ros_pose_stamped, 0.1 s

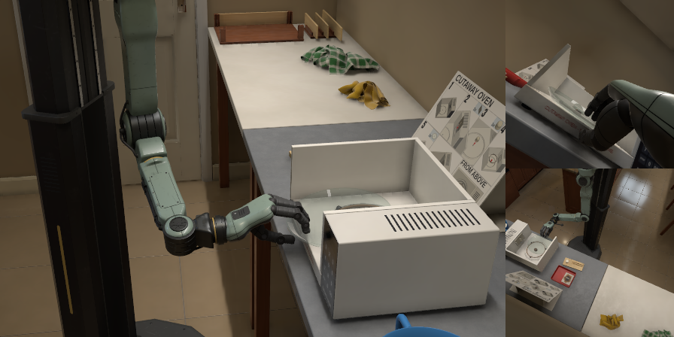R 479 -96 9, 76 36 -55, 49 24 84, 31, tips 20 31 148, 27 81 150, 5 81 150, -17 82 145. Base. Camera 756 -1355 821, -25 85 -45, 96 29 0
pose: {position: {x: 0.4794, y: -0.0960, z: 0.0092}, orientation: {x: 0.466, y: 0.745, z: 0.403, w: 0.255}}
gripper: {position: 0.0310}
thumb: {thumb_x: 0.0196, thumb_y: 0.0309, thumb_z: 0.1483}
index: {index_x: 0.0272, index_y: 0.0808, index_z: 0.1498}
middle: {middle_x: 0.0051, middle_y: 0.0811, middle_z: 0.1498}
ring: {ring_x: -0.0165, ring_y: 0.0817, ring_z: 0.1455}
base: {forward: 0.0000, left: 0.0000, turn_left: 0.000}

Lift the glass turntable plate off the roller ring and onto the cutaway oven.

pose: {position: {x: 0.4889, y: -0.0913, z: 0.0061}, orientation: {x: 0.468, y: 0.744, z: 0.404, w: 0.254}}
gripper: {position: 0.0307}
thumb: {thumb_x: 0.0195, thumb_y: 0.0313, thumb_z: 0.1483}
index: {index_x: 0.0272, index_y: 0.0810, index_z: 0.1492}
middle: {middle_x: 0.0050, middle_y: 0.0809, middle_z: 0.1492}
ring: {ring_x: -0.0161, ring_y: 0.0821, ring_z: 0.1451}
